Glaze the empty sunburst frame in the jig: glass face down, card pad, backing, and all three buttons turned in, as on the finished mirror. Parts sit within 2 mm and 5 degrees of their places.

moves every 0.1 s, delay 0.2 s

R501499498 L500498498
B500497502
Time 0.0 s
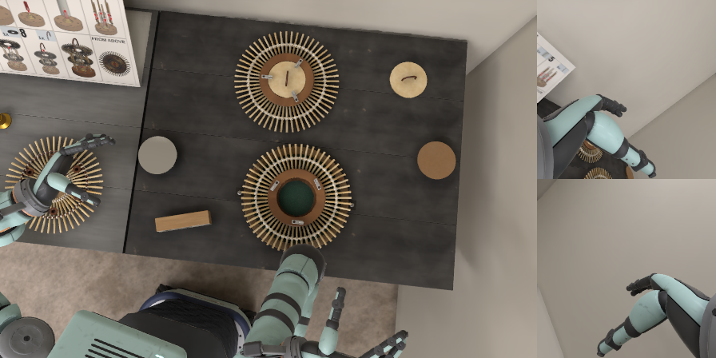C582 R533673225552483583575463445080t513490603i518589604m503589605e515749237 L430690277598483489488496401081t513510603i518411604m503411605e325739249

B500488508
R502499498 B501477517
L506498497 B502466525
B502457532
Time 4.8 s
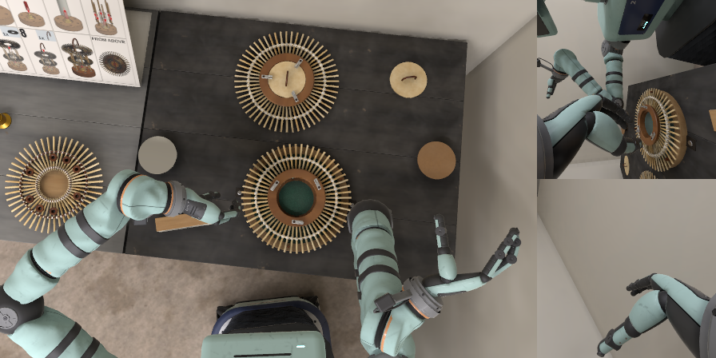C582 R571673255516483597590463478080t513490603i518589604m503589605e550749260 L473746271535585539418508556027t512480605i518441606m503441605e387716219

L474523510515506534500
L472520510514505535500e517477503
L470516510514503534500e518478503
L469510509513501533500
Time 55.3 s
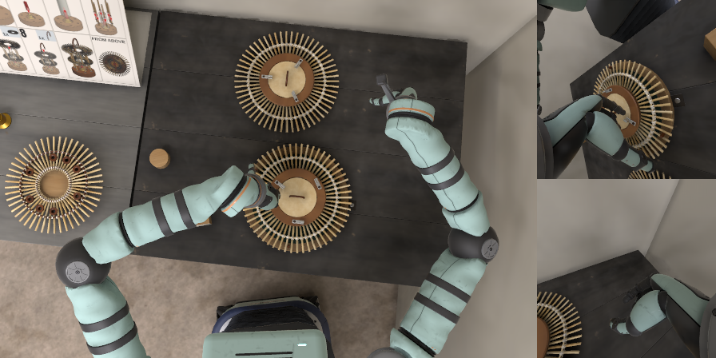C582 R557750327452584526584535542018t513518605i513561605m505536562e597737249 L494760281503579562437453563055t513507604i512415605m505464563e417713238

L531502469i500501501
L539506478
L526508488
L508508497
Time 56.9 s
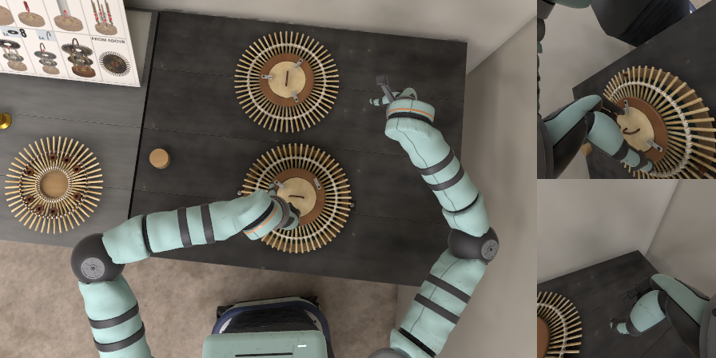C582 R557750327452584526584535542018t513518605i513561605m505536562e597737249 L506763272503579561437454563055t513507604i512414605m505464563e423713240

L521489499
L531490507
L531493520i499498499
L524497532
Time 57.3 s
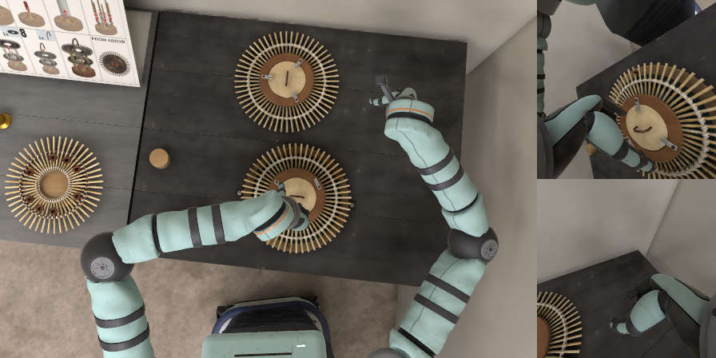C582 R557750327452584526584535542018t513518605i513561605m505536562e597737249 L515760273503579561438454563054t513507604i513417606m505464563e432711241

L510501541
L498505544
L494508527
L495508508i500496499
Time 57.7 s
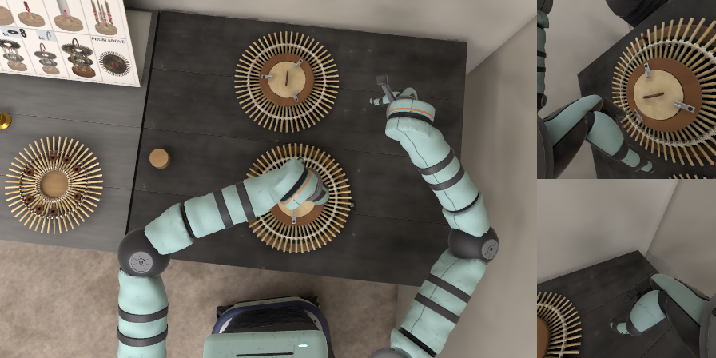C582 R557750327452584526584535542018t513518605i513561605m505536562e597737249 L521760288503579561438454563053t513507604i512419606m505464563e442714243

L492504499
L487500495
L487499493
L489499493
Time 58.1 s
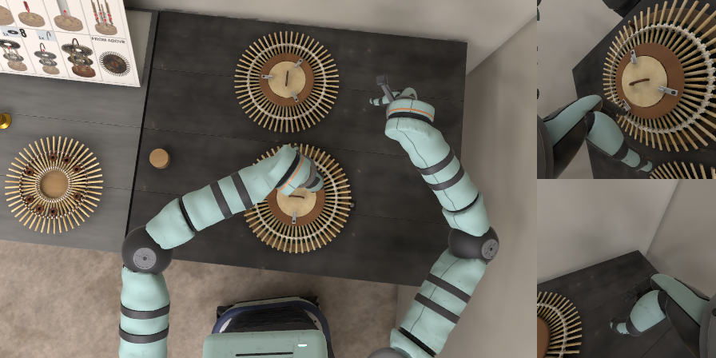C582 R557750327452584526584535542018t513518605i513561605m505536562e597736249 L518764292503579562438454563055t513507604i512416605m505464563e443717244

L492499491
L495498490
L497498490i501500500
L499498491
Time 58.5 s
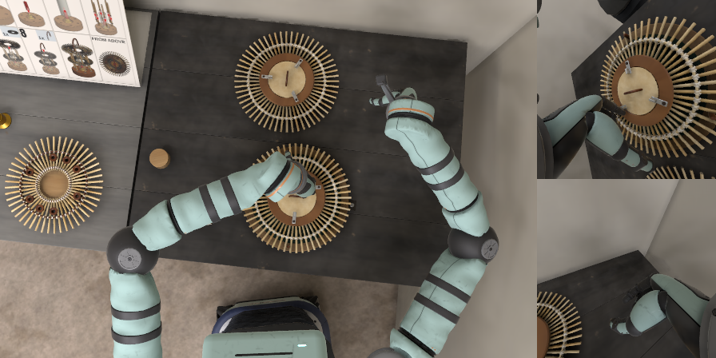C582 R557750327452584526584535542018t513518605i513561605m505536562e597737249 L514764289503579562437454563055t513507604i512415605m505464563e437716243

hold
hold
L500495503i500497499
L500490508i500496499
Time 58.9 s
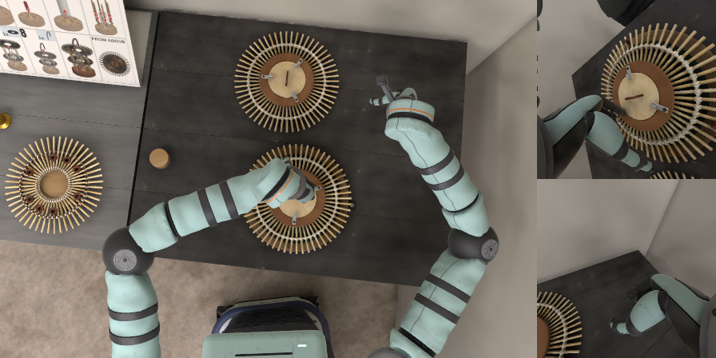C582 R557750327452584526584535542018t513518605i513561605m505536562e597737249 L514763287503579562437453563054t513507604i513417606m505464563e435716243

L500486506i500499500
L499483501
L499478499
L499476499
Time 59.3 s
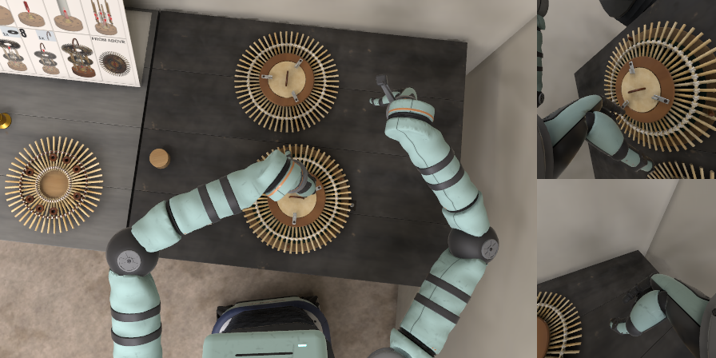C582 R557750327452584526584535542018t513518605i513561605m505536562e597737249 L514759290503579561438454563055t513507604i513414605m505464563e437715243

L499485499
hold
L499498499
hold
